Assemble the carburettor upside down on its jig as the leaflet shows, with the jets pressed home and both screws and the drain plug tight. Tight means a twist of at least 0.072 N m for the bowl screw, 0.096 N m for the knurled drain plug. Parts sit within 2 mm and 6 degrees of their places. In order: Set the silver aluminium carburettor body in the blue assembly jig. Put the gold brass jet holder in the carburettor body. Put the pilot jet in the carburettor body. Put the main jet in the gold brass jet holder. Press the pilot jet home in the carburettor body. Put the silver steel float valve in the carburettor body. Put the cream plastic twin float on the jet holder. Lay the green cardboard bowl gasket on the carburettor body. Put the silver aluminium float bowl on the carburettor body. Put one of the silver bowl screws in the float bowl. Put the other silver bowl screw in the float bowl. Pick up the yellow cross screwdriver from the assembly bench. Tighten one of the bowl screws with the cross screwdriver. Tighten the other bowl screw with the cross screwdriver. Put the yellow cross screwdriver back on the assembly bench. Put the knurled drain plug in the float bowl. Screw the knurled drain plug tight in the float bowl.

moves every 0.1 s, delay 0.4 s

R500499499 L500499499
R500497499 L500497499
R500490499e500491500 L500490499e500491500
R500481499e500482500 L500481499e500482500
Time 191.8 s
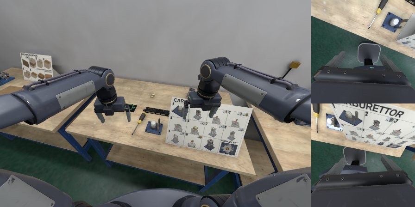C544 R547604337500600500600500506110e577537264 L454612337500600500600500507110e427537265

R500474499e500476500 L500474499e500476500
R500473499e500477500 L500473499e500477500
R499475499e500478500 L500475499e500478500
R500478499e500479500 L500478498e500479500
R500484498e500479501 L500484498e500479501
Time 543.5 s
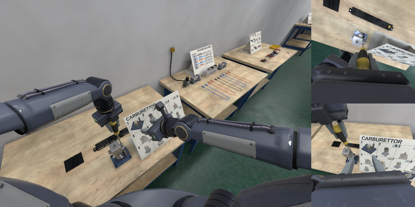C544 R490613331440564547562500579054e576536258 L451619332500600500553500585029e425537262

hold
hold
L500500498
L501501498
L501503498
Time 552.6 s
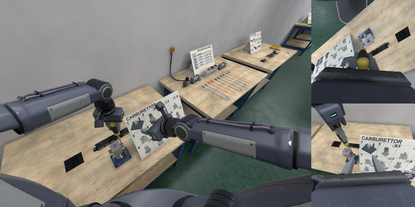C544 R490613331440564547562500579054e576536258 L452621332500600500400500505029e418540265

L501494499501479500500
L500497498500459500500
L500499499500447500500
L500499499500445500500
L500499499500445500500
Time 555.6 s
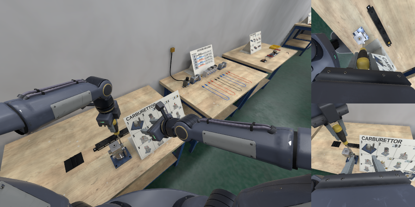C544 R490613331440564547562500579054e576536258 L452618332500600500505500600029e425537262

L500501500
L500503500
L500505499
L500506498
L500505498500503500500
L501503498500522500500
L500502498500542500500
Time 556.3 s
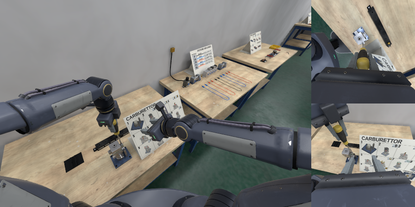C544 R490613331440564547562500579054e576536258 L451619332500600500505500600029e425537262

L500502498500554500500
L500502498499556500500
L500502498499556500500
L500502498499556500500
L499502498499556500500
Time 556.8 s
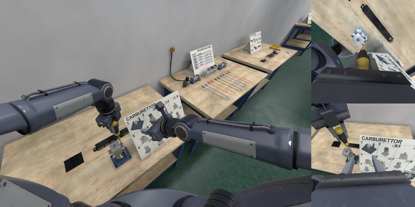C544 R490613331440564547562500579054e576536258 L451621332500600501533499595029e425537263

L499502498499553501500
L499502498499535501500
L500503498499514501500
hold
hold
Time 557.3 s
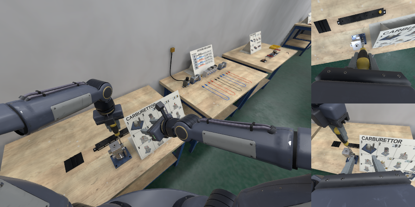C544 R490613331440564547562500579054e576536258 L451621332501600501597499526029e423537263

hold
L499502498500522500500
L499503498500544500500
L499503498500555500500
L500503499499556501500
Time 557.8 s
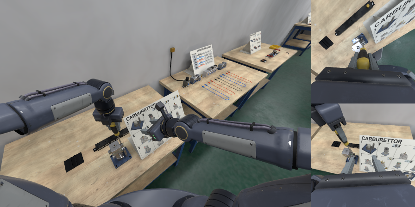C544 R490613331440564547562500579054e576536258 L451621332500600500600500495029e423538263

L500503499499556501500
L500503498500556501500
L499503498500556501500
L499503498500552501500
L499503499500534501500
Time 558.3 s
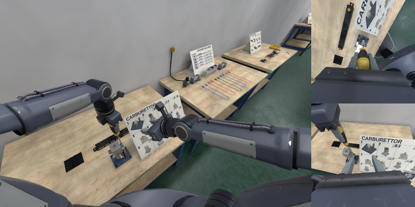C544 R490613331440564547562500579054e576536258 L451621332501600501575500434029e422538263

L499503498500515500500
hold
hold
L500503499499501501500
hold
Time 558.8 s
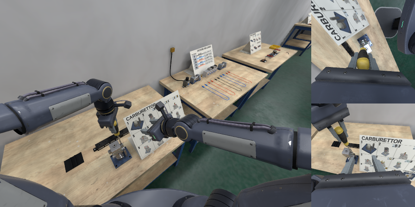C544 R490613331440564547562500579054e576536258 L451621332501600500498500400029e421538264

hold
L499503498500523500500
L499503498500545500500
L499503498500556500500
L500503498500556501500
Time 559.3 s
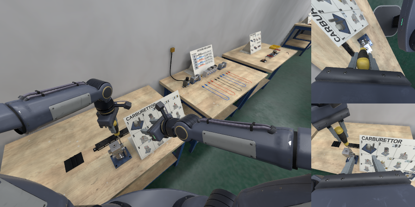C544 R490613331440564547562500579054e576536258 L451621332500600500496500400029e421539264

L500503498500557501500
L499503499500557501500
L499503499500557500500
L499503499499554500507
L500503498499537501507
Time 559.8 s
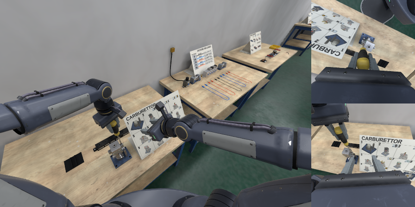C544 R490613331440564547562500579054e576536258 L451621332501600500434501425029e419539264

hold
L500502497500506501507
hold
hold
hold
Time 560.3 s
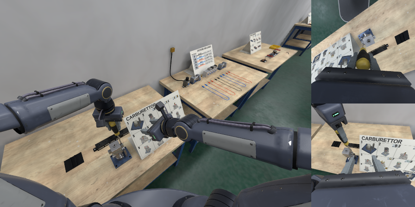C544 R490613331440564547562500579054e576536258 L451621332500600500400500500033e418540265

L500501499499498500500
L500501499499496500500
hold
L500501498500498500500
hold
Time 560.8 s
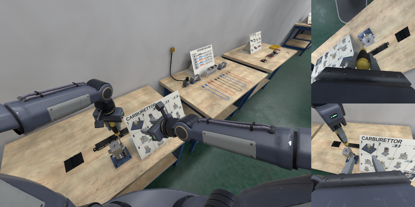C544 R490613331440564547562500579054e576536258 L451621332500600500400500504033e418540265

hold
hold
L500499499
L500497499
L500494499
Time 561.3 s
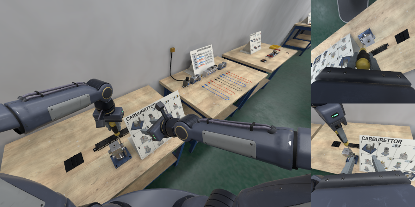C544 R490613331440564547562500579054e576536258 L451621332500600500400500500033e418540265

L500493499
L501493498
L501493499
L500491499
L500491499
L500493498
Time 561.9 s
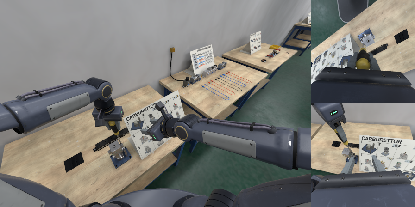C544 R490613331440564547562500579054e576536258 L451619332500600500400500500033e418540264

hold
hold
hold
hold
hold
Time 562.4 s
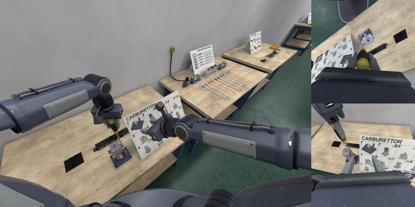C544 R490613331440564547562500579054e576536258 L451616332500600500400500500033e418539263

hold
L500493499500496500500
L499487498500492500500
L491485493500487500500
L483488488500483500500
L477494484500481500500
L475498484500481501500
